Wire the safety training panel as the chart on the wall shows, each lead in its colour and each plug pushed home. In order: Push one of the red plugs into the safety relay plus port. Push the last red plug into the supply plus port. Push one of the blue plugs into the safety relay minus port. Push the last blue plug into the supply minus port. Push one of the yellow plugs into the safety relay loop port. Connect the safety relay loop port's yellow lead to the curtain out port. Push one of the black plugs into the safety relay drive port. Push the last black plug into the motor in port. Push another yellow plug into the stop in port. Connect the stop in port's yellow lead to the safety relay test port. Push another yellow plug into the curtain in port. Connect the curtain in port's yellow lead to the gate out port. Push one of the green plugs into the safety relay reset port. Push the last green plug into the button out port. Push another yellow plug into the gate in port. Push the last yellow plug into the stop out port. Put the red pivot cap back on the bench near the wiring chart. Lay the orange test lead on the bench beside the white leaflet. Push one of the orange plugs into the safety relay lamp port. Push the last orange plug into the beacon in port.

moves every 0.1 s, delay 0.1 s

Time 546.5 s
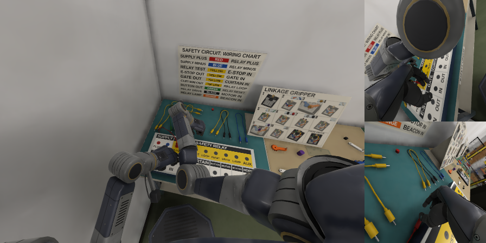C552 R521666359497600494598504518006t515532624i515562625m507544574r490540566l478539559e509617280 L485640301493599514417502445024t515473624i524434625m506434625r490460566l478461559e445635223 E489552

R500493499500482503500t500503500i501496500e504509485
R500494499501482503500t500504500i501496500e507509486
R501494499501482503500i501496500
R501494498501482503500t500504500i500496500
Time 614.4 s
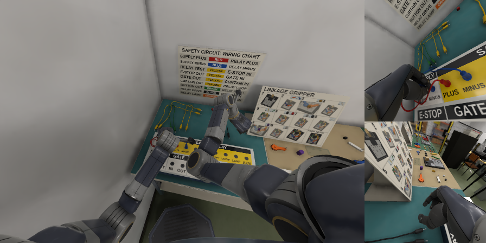C552 R582652360520594527580500440012t515527624i515566626m506543574r490540566l478539560e518616292 L480659340483598502506503400000t515456624i525450625m505454623r490458559l479460554e448633252 E489552

Re520512496
Re520510497
Re519509497
Re519508497
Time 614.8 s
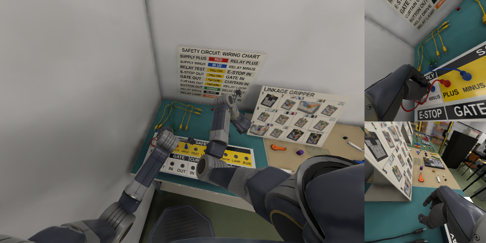C552 R582652360520594527580500440012t515527624i515566626m506543574r490540566l478539560e526622290 L480659340482598502506503400000t515456624i524450625m505454623r490459560l479460554e447633252 E489552

Re519507498
Re519506498
hold
hold
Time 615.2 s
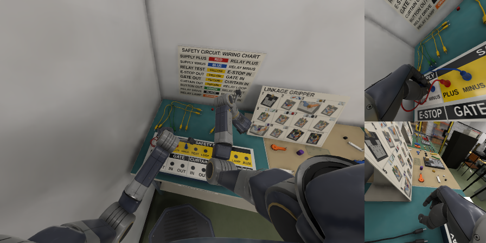C552 R582652360520594527580500440012t515527624i515566626m506543574r490540566l478539560e535625289 L480659340482598502506503400000t515456624i524450625m505454623r490459560l479460554e447633252 E489552

hold
R496488502497499502500 L498506500t501494498i499503499
R490477503495498503500 L498498502t501501500i500497500m501493502r500500502l500500502
R478475505494497504500 L499497503t500511501i501489501m501486502r500501505l500501504
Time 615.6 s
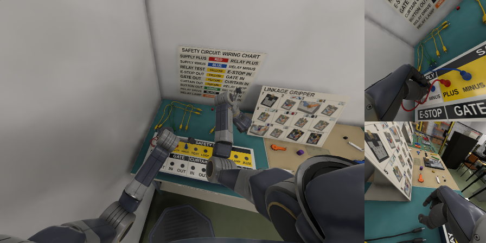C552 R581648360518595525581500441012t515527624i515566626m506543574r490540566l478539560e535624290 L480658340482598500506501400000t516456624i524450626m505453624r490459560l479460554e448633252 E489552

R466479506493497505500e483484516 L499497501t499505500i500495500m501492501l500501504
R458488506493497505500e472480514 L498494500t499513500i500488500m501484502r500501503l500501503
R456500506493497504500e466479510 L499492500t499504500i499494500m501491502r500500502
R462517505494497504500e470484504 L500488500t500510500i499489500m500489501l500500501
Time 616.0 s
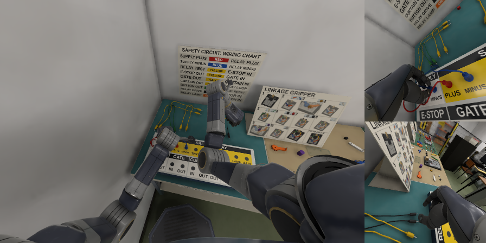C552 R566642362510598515583500445012t515527624i515566626m506543574r490540566l478539560e528618295 L480657340482598499506501400010t515466624i524441625m506440625r490460565l479461559e448632252 E489552

R472533503496498503500e484492500 L500484499t500503500i499496500m500497500
R485540501498499502500e496499498 L500479498t500511500i500490500m500491500
R493540500 L501475498t500502500i500499500m500499500
R497536499 L501472499
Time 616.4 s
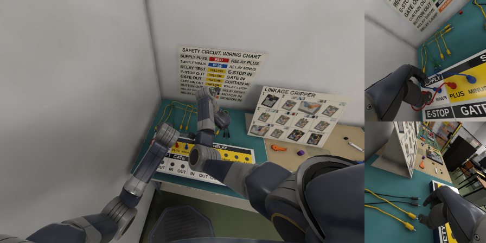C552 R555658363506599510585500447012t515527624i515566626m506543574r490540566l478539560e520614295 L480647340482598500506501400030t515475624i524431626m507430626r490460566l478461559e449631256 E489552

R499530499 L500472499m500503500
R500521499 L499482499
R500514499 L499494499
R500507498
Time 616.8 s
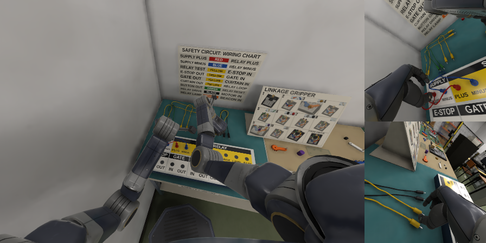C552 R554669363506599510585500447012t515527624i515566626m506543574r490540566l478539560e522615294 L480640340482598500506501400024t515473624i524433625m507433626r490460566l478461559e450629260 E489552

R500502498500500500500
hold
hold
R500506499
R500513498
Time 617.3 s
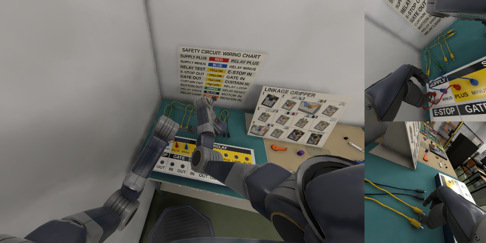C552 R554670363506599510585500447012t515527624i515566626m506543574r490540566l478539560e522616294 L480640340482598500506501400024t515473624i524433625m507433626r490460566l478461559e450629260 E489552

R500513498
R500509499t500503500i500494499
R499504499t500504500i500493499
R499504499
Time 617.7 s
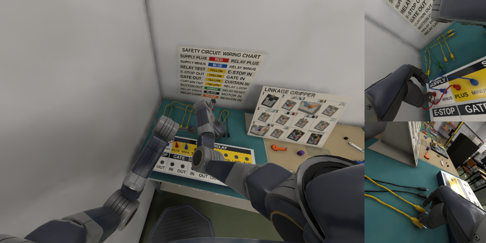C552 R555674363507599510585500447010t515529624i515565626m506543574r490540566l478539560e523616295 L480640340482598500506501400024t515473624i524433625m507433626r490460566l478461559e450630260 E489552

Rt500503500i501494500 L500500500
Rt500503500
Rt500503500i501495500
Rt500503500i501494500
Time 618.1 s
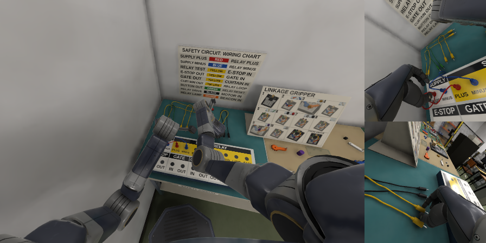C552 R555674364507599510585500447004t515532624i516559626m506544574r490540566l478539560e523616295 L480640340482598500506501400024t515473624i524433625m507433626r490460566l478461559e450629260 E489552

Rt500501501i501494500
R499504499500499501500t500502499i500496498
Rt500507498i501492497m500500498r500500498l501500498
Rt501509497i502491496m500500497r500500497
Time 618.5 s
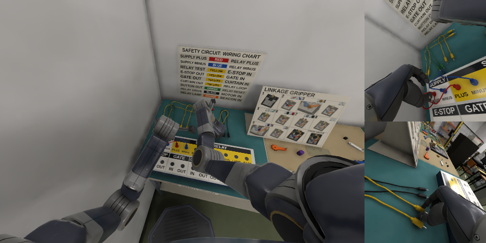C552 R555674364507599510585499447003t515533625i516558627m506544574r490540566l478539560e523616295 L480640340482598500506501400024t515473624i524433625m507433626r490460566l478461559e450629261 E489552

Rt501509498i502491497m500500497l501500497
R499502499m500500497r500500497 L500499499500501500500
R499495498501499500500i501491497m500500497r500500497l501500497 L501499500498507497500
R498485497503497500500m500500497 L502498500495513494500
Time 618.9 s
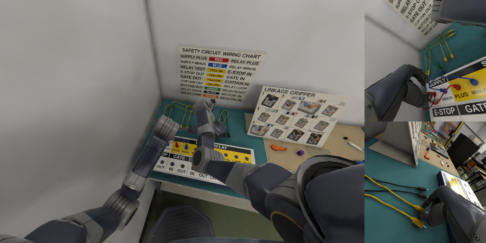C552 R554674363506599510585500447001t515534624i517557626m506544570r490540562l479539557e523616294 L480639340483598500504500400024t515473624i524433625m507433626r490460566l478461559e450630260 E489552

R497476494508494499500m500500497r500500497l500500498 L504496499495515493500e493498506
R495473491512490498500m500500497l500500498 L507493498496516493500
R493474488514488498500 L511490497495516493500
R492476487514488498500t501509497m500500497r500501498l500501498 L515489498495515493500
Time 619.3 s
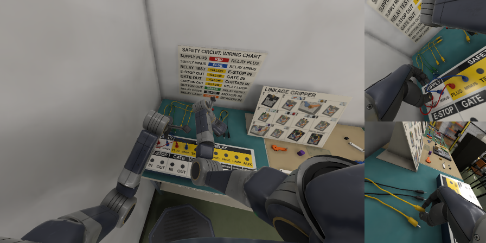C552 R553664361506597524591505458002t515534624i516557626m507544567r490540559l479539554e522624279 L483637339492600495480493402024t515473624i524433625m507433626r490460566l478461559e448628263 E489552

R491478486514489498500 L518489499495515493500
R490479484514489498500 L520487499495515493500
R488481482514488497500m500501498r500501499l500501499 L523484499495516493500
R486483481514488497500 L525483498495516493500
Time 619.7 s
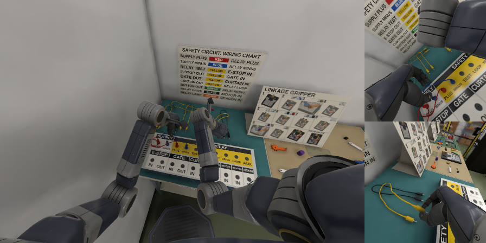C552 R548654355503589546597509477001t515534624i516557626m507544564r490541558l478540552e531632262 L492632339500599488456489411024t515473624i524433625m507433626r490460566l478461559e449624271 E489552

R485484479513489498500 L526483498495515493500
R485486478513489498500r500501499l500501499 L526483498495515493500
R484488478514489498500 L526483498495515493500
R483490477514488498500 L526483498495515493500
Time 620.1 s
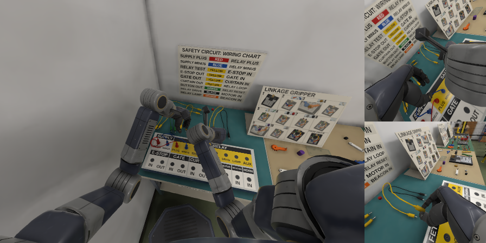C552 R541647347496577564600508496002t515534624i516557626m507545563r490542557l478542551e550635249 L503624339507598479435488425024t515473624i524433625m507433626r490460566l478461559e453618279 E489552

R483491476513488498500 L524485499495516493500
R483493476514489498500 L521487499495516493500
R482495477514489498500 L518488499495515493500
R483496478512489498500 L516490499495515493500
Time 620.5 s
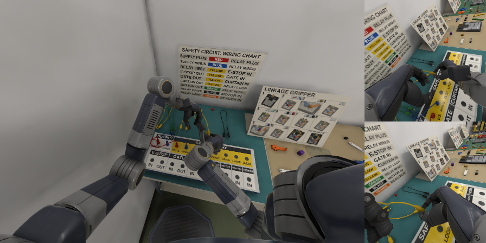C552 R533643337486562577599503515002t515534624i516557626m507545563r490542556l478542551e570632244 L514618338510594469418490444024t515473624i524433625m507433626r490460566l478461559e457610287 E489552

R490498486507493499500 L512493499495515493500
R496499495 L509495499495515493500
L505497499495515493500
L502500499495514493500
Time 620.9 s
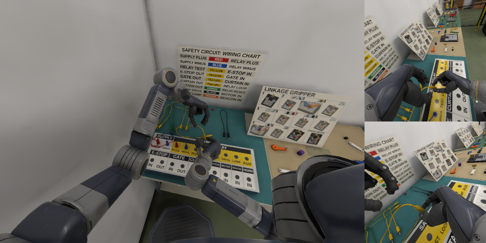C552 R529642333480555581597500524002t515534624i516557626m507545563r490542556l478542551e575630244 L519615338511591460407495463024t515473624i524433625m507433626r490460566l478461559e459605291 E489552

L501500499497509496500
hold
hold
hold
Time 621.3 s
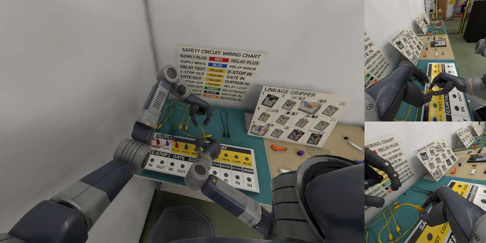C552 R529642333480555581597500524002t515534624i516557626m507545563r490542556l478542551e575630243 L520615338510588454403499477024t515473624i524433625m507433626r490460566l478461559e461601293 E489552

hold
hold
L499500499
hold
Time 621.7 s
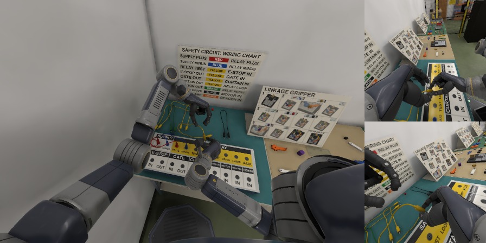C552 R529642333480555581597500524002t515534624i516557626m507545563r490542556l478542551e575630244 L520615338511588454403499477024t515473624i524433625m507433626r490460566l478461559e461601293 E489552

hold
hold
hold
hold
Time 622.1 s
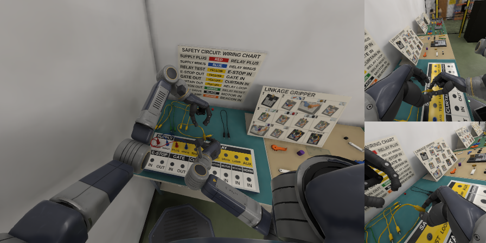C552 R529642333480555581597500524002t515534624i516557626m507545563r490542556l478542551e575630244 L520615338511588454403499476024t515473624i524433625m507433626r490460566l478461559e461601293 E489552

L505507501
L512516503499500499500
L514521503498501499500
L511524503
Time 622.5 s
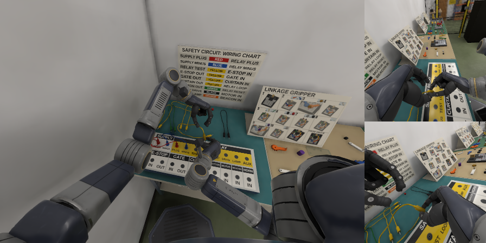C552 R529642333480555581597500524002t515534624i516557626m507545563r490542556l478542551e575630244 L524620339511587453403500477024t515473624i524433625m507433626r490460566l478461559e463600293 E489552

L507523501499501500500
L503521500
L501520499
L499520497
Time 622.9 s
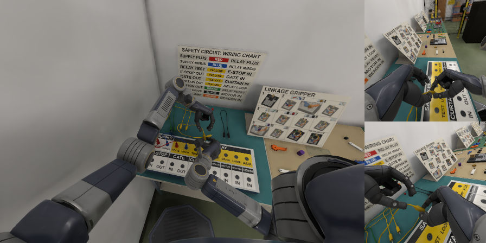C552 R529642333480555581597500524002t515534624i516557626m507545563r490542556l478542551e575630243 L526629340510587451402499478024t515473624i524433625m507433626r490460566l478461559e464599293 E489552

L499517495
L500513495t500497500i500504500m500505500
L500508496t500496500i500505500m500506500
L500504497t500496500i500505500m500506500
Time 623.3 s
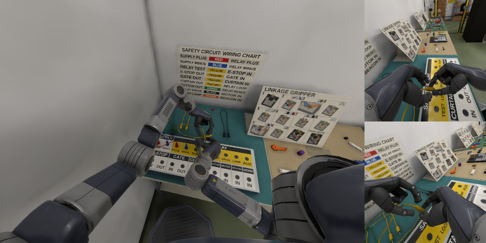C552 R529642333480555581597500524002t515534624i516557626m507545563r490542556l478542551e575630243 L527637339511587451402499478021t515471624i524435626m507436626r490460566l478461559e464603291 E489552

L500501498t500496500i500506500m500506500
Lt500496500i500505500m500506500
Lt500496500i500506500m500506500
Lt500496500i500506500m500506500
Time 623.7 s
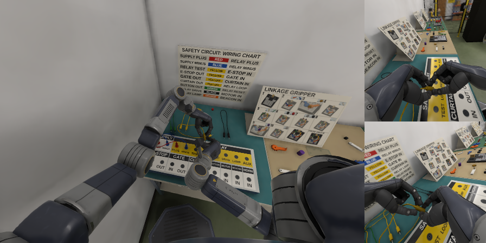C552 R529642333480555581597500524002t515534624i516557626m507545563r490542556l478542551e575630243 L527638338510587451402499478009t515467624i524442626m507443626r490460566l478461559e464603291 E489552

Lt500501500i500506500m500501499
Lt500496499i499502499m499503498
Lt501488497i499504498m499505497r500500498l500500499
Lt501485495i499504497m499506497r500500497l501500497
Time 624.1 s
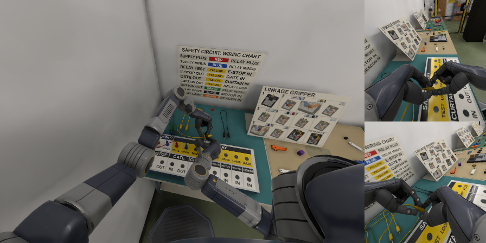C552 R529642333480555581597500524002t515534624i516556626m507545563r490542556l478542551e575630244 L527638338511587451402500478007t515468625i524446626m507445626r490460566l478461559e464603291 E489552

Rt502509498i501492498r499501499 Li499505498
Lt501487496i498507498m500507498r500500497l501499497
Rt502508498i501493498 Li498508497r500500497l501499497
Rt501504499i501496499 Lt500489497m500507497
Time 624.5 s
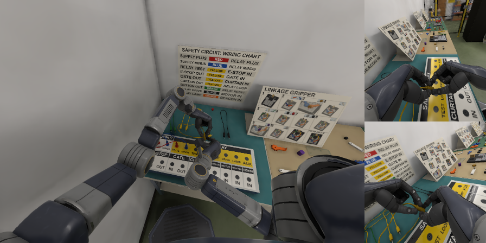C552 R529642333480555581597500524002t515534624i516557626m507545563r490543556l478542551e575630243 L527638338511587451402499478004t516464624i524444626m506446625r490460563l479461556e464603291 E489552

Rt500499500i500500499r501499500 Lt501488496r500500497l500500498
Rt500498500i500502500
Rt500497500i500503500 Lt501486495r500499497l500500498
Rt500496500i499504500
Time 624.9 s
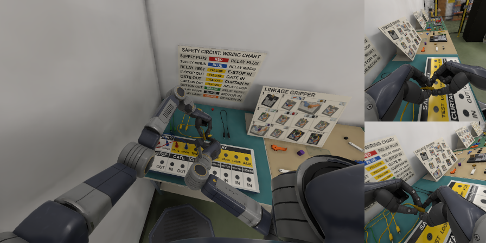C552 R529642333480555581597500524005t515532624i516558626m507545563r490542556l478542551e575630244 L527638338510587451402499478004t516465624i524445625m506447625r491460559l479460553e464603291 E489552

Rt500494500i499507500m500500502r500499502l500499501 Lt501486495l500499498
Rt500497500m500499507r500499506l501498505 Li498508497r499499499
Rt500499500m500499505r500499505l500498504 Lt501485495r499499499
Rm500497505l501498506 Lm499507497l500499499
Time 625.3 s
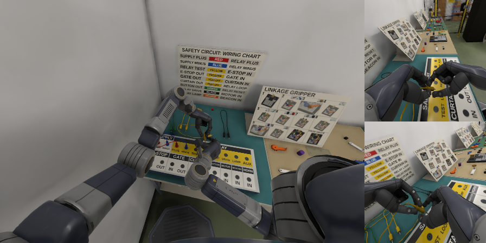C552 R529642333480555581597500524012t515527624i515564626m507544565r491541558l478541552e575630243 L527638338510587451402499478004t516465624i524445625m506447626r490459557l479459551e464603291 E489552

Rm500499504r499501504 Li498509497r500499499
R500498497m500499504l501500504
R501496494l500500502 Lr500499499
R502492488m500500502r500500502e508497503
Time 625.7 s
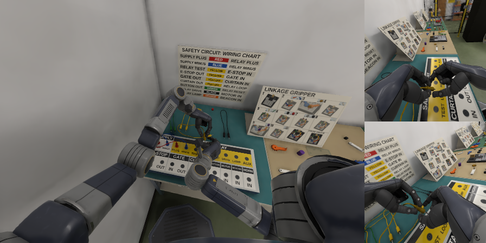C552 R529641333480555581597500524012t515527624i515566626m507542571r490541564l479539558e575630243 L527638338511587451402499478003t516464624i525445626m506447626r490458556l478458551e464603291 E489552

R503489483m499501502
R503491488499495497500r500499501
R503496496497489494500r500499501
R503498500496486492500
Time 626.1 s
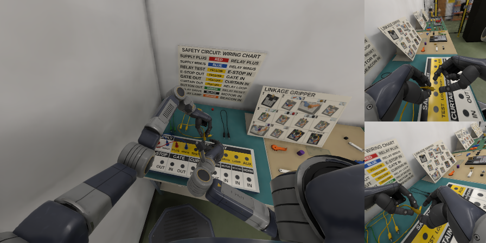C552 R530638328479556580596499527012t515527624i515566626m506543574r490541565l478539559e581628244 L527638338511587451402499478003t516464624i525445626m506447626r490457556l478458550e464603291 E489552

R504499501496485491500
R505499502496484492500
R506499503495484492500e525482498
R509498503495485491500e525481499
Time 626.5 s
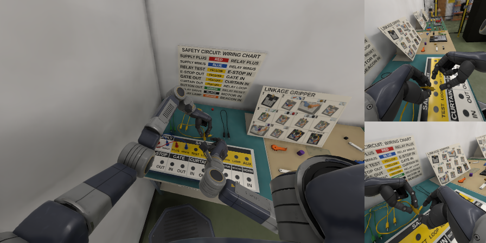C552 R532638328469565570587490548012t515527624i515566626m506543574r490540566l478539559e591622242 L527638338511587451402499478003t516464624i525445626m506447626r490457556l478458550e464603291 E489552

R510498504496485491500e525479498 Lt500485495i497510496m500506497
R511499505496485492500e525477498 L499496499503498501500
R513499506496485492500e525474500 L499491499508496503500
R514499506496485492500e526471503 L501491495512494505500
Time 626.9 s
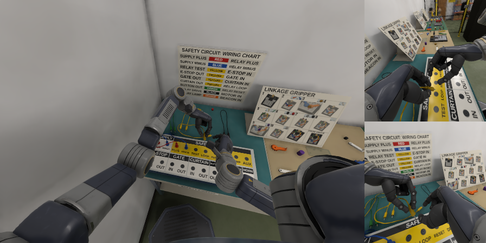C552 R537638330462575555569483570012t515527624i515566626m506543574r490540566l478539559e605609241 L527637339510589455403499476003t515464624i525445626m506447626r490457556l478458550e463605289 E489552

R514499506495485492500e524471503 L503493491514493506500t501484495
R514500506495485491500e519475499 L505496487515492507500t501483494i497511495
R515500506496485491500e515476497 L506497485515492507500
R515500506496485492500e514475500 L505499485515493506500m500507496
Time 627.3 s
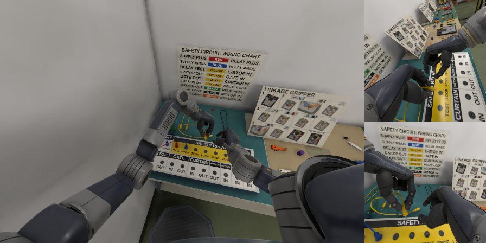C552 R543639333461583541550481584012t515527624i515566626m506543574r490540566l478539559e612600242 L528635336506596473406496466003t515464624i525446626m506447626r490457556l478458550e461613283 E489552

R515501507496485492500e514474505 L505501486515493506500
R514502507496485492500e513475508 L505505487515492506500
R512503506495485491500e508485505 L505508488515492506500
R511504505495485491500e502496501 L504513490515493507500
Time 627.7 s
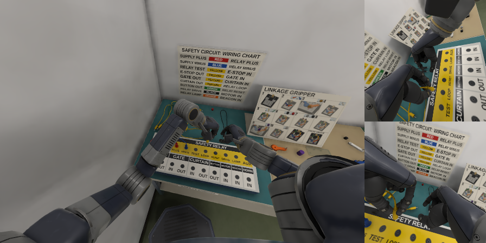C552 R550640336465590525524483596012t515527624i515566626m506543574r490540566l478539559e618587244 L531637331497600499412497452003t515464624i525446625m507447626r490457556l478458550e459622273 E489552

R510505505496484492500e500500501 L502518492515493507500
R508506504496484492500e500502505 L501524494511495504500
R506507503496484491500e500502509 L500529497505498502500
R505510503496485491500e500502512 L500528498
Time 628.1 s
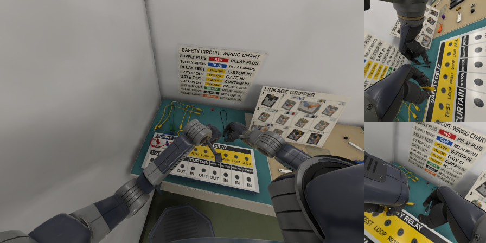C552 R555642338472595513501487599012t515527624i515566626m506543574r490540566l478539559e618588245 L532644329489598516417500445003t514464624i525446625m507447626r490457556l478458550e458626267 E489552

R503513503495485492500e501501515 L500521499t503483494
R501515502495484492500e500503516 L499512499
R500517500496485491500e497507515
R499512499497489494500e497507510 L499500498
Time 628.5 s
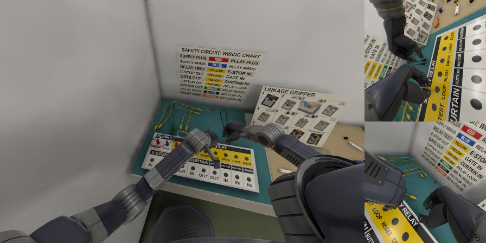C552 R557649340484599499473497596012t515527624i515566626m506543574r490540566l478539559e618590253 L532654329488598517417499445003t515464624i525446625m507447625r490457556l478458550e456627263 E489552

hold
Lt502488496i497508497m499505498
R500499498 L499499499
hold
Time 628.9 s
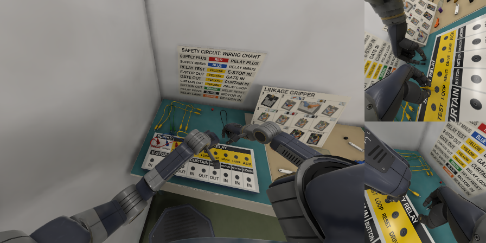C552 R557652339488599496467500594012t515527624i515566626m506543574r490540566l478539559e617591254 L532654329488598517417499445003t515464624i525446625m506447626r490457556l478458550e456628263 E489552

R499500499
L499500499499500498500
L498502498496500495500
L498504498495500495500
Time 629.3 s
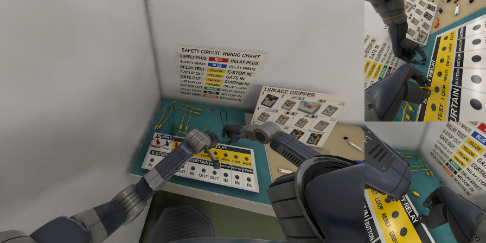C552 R557652339488599496467500594012t515527624i515566626m506543574r490540566l478539559e617591254 L532654329489598517417500445003t515464624i524445625m506447626r490457556l478458550e456628263 E489552

L499504500
L499503502500500499500
L499502503
L499502502
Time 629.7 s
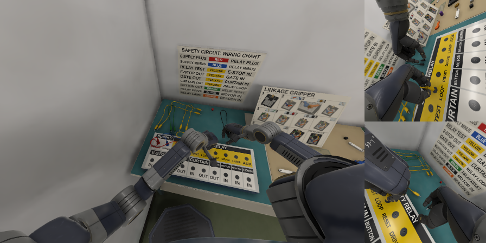C552 R557652339488599496467500594012t515527624i515566626m506543574r490540566l478539559e617591254 L532656330494599512417502445003t515464624i524445625m506447626r490457556l478458550e455628263 E489552

L499502500
L499502498
L499502497
L499502497
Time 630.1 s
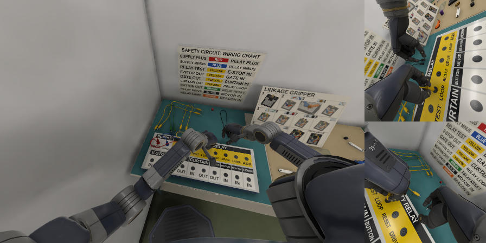C552 R557652339488599496467500594012t515527624i515566626m506543574r490540566l478539559e617591254 L532657330494599512417502445003t515464624i524445625m506447626r490457556l478458550e455628262 E489552

Lt503487496i497509496m500506497
Lt503486495i497510496
Lt503484495i497511496m500507497
Lt503483494
